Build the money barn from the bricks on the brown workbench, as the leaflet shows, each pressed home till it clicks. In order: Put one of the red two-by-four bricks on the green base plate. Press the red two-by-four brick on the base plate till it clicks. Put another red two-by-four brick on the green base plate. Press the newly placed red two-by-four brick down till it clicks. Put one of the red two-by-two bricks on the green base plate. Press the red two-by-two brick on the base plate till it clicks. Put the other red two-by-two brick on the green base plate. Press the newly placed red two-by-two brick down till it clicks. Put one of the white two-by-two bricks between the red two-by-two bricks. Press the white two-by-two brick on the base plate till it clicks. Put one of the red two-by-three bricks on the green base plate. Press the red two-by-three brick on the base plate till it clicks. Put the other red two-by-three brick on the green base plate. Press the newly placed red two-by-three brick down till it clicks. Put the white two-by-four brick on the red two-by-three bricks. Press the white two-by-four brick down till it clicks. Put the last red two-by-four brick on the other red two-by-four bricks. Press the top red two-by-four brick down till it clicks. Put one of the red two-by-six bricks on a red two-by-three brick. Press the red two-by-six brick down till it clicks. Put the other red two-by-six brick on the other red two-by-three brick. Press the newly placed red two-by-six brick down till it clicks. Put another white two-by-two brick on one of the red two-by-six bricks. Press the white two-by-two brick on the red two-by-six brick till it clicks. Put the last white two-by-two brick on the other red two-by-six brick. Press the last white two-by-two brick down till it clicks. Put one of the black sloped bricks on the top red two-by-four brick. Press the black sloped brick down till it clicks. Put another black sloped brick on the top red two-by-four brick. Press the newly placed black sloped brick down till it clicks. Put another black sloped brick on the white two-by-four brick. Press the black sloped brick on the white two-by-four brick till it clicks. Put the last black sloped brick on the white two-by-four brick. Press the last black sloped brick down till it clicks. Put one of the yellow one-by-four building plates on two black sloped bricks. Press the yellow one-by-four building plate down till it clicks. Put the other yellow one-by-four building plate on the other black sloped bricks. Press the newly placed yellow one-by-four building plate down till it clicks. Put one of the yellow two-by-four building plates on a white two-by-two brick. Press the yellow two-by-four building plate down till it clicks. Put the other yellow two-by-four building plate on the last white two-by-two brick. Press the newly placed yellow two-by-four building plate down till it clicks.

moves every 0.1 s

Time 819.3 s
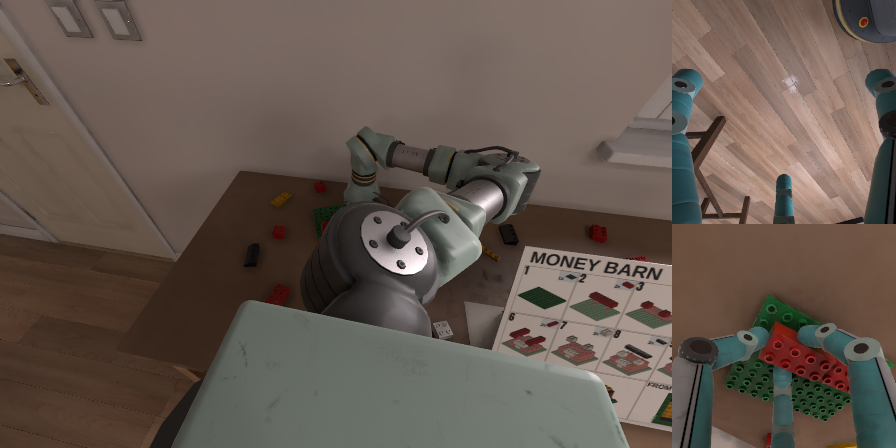C547 R516645383500600500401500485032t500476646i521511647m478511647e571577340 L457580080500600500522500597142t500582647i571459647m429459647e406528128 E422547

R501499499
R502499500
R502499501
hold
R500499500
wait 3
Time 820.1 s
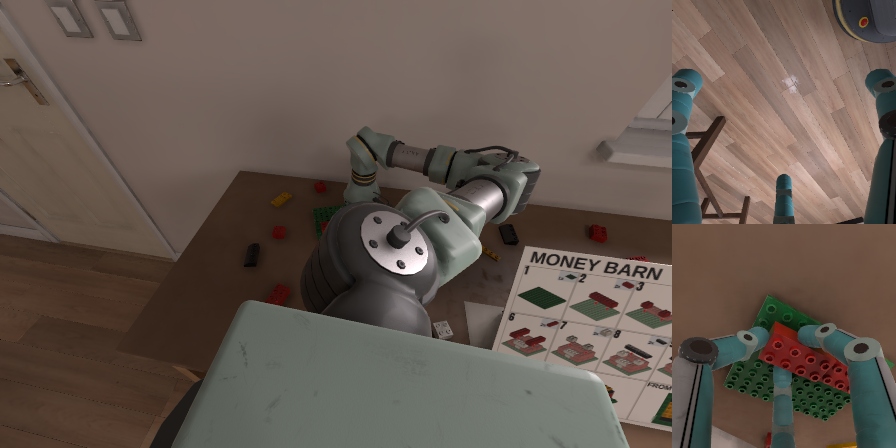C547 R516645383500600500401500485032t500476646i521511647m478511647e571577340 L457580080500600500522500597142t500582647i571459647m429459647e406528128 E422547

R501499499t500501500i499501500m502501500
R501497499t500501500i499500500m501500500
R501493499t500499500i501500500m499500500
R501489499t500498500i501500500m499501500
R499485500t500496500i502501500m498501500
R497483499t500495500i503502500m497502500
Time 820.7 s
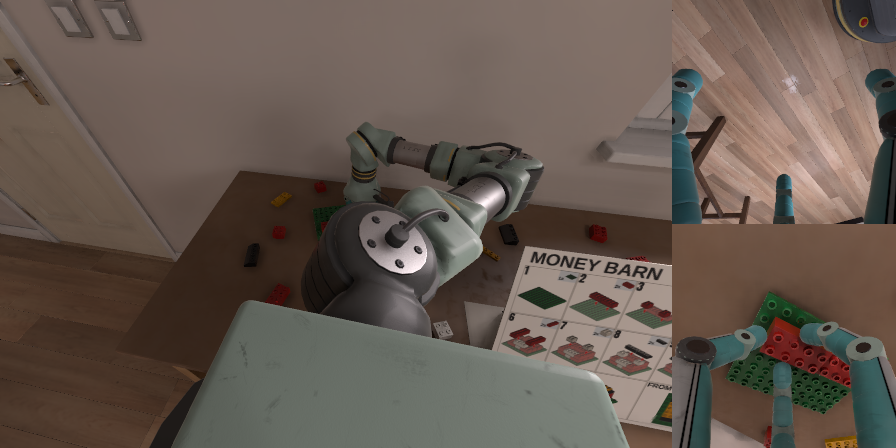C547 R516642382500600500401500485037t500473647i524512648m476512647e571576340 L457580080500600500522500597142t500582647i571459647m429459647e406528128 E422547

R493486499t500494500i505504499m495504499
R491490498i504504499m496504499
R493495499m498503499
R496497499
hold
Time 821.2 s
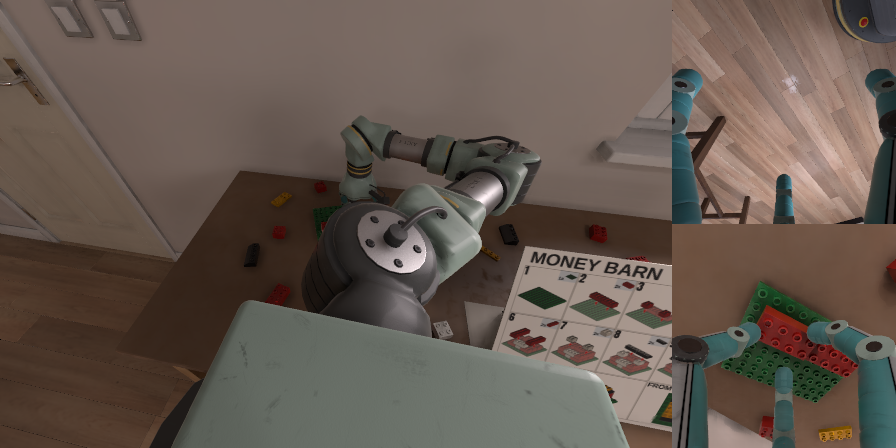C547 R513639382500600500401500485048t500468647i528516647m472516646e570574342 L457580080500600500522500597142t500582647i571459647m429459647e407528128 E422547

hold
hold
Rt500510500i492496500m508496501
Rt500508503i494497502m506496502
Rt500508503i494496502m506496502
Rt500510500i494496501m506496501
